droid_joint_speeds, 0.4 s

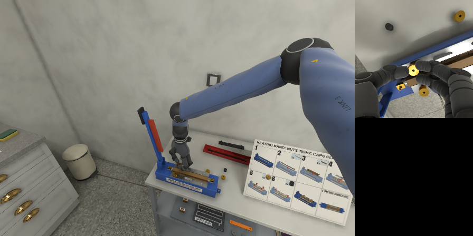R joints 107 5 -125 99 -55 11 -51, 715 91 84, 0 0 -100, -61 -79 0, 12, tips 0 -21 159, 15 12 161, -15 15 161. Torso joints 727. Camera 147 11 764, 83 14 -54, 16 -99 0

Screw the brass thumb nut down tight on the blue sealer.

[-0.18, 0.11, 0.26, -0.03, -0.28, -0.12, 1.78, 1.00, 0.000, 0.000, 0.000, 0.000, 0.000, 0.000, 0.000, 0.000, 0.000, -0.002]
